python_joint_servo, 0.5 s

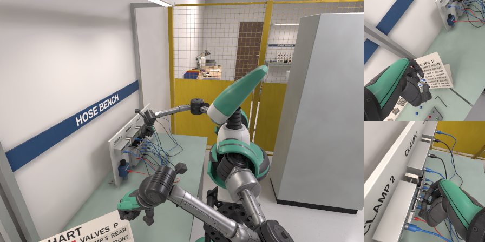R joints 96 49 -94 91 -119 90 -30, 597 -285 221, 47 21 -86, -8 -96 -28, 0, tips 18 36 105, 19 57 107, 6 45 63, -10 42 56, -22 42 51. L joints 113 114 -75 111 -69 91 158, 290 480 381, 0 0 -100, -90 43 0, 10, tips 18 -29 106, 18 -65 107, 6 -43 74, -10 -40 65, -21 -39 59. Torso joints 338. Base. Camera 85 887 886, 18 -90 -40, -98 -19 -1
right.servo_j([1.670, 0.849, -1.648, 1.588, -2.085, 1.572, -0.522])
right.gripper.move(0.000)
right.move_thumb(0.018, 0.036, 0.105)
right.move_index(0.019, 0.057, 0.107)
right.move_middle(0.006, 0.045, 0.063)
right.move_ring(-0.010, 0.042, 0.056)
right.move_little(-0.022, 0.042, 0.051)
left.servo_j([1.973, 1.982, -1.304, 1.940, -1.204, 1.584, 2.758])
left.gripper.move(0.010)
left.move_thumb(0.018, -0.029, 0.106)
left.move_index(0.018, -0.065, 0.107)
left.move_middle(0.006, -0.043, 0.074)
left.move_ring(-0.010, -0.040, 0.065)
left.move_little(-0.021, -0.039, 0.059)
torso.move(0.338)
base.move(0.000, 0.000, 0.000)

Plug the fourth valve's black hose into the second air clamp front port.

right.servo_j([1.670, 0.830, -1.646, 1.555, -2.085, 1.567, -0.535])
right.move_thumb(0.020, 0.054, 0.095)
right.move_index(0.023, 0.039, 0.095)
right.move_middle(0.006, 0.045, 0.062)
right.move_ring(-0.011, 0.041, 0.057)
left.move_thumb(0.017, -0.028, 0.106)
left.move_index(0.017, -0.066, 0.107)
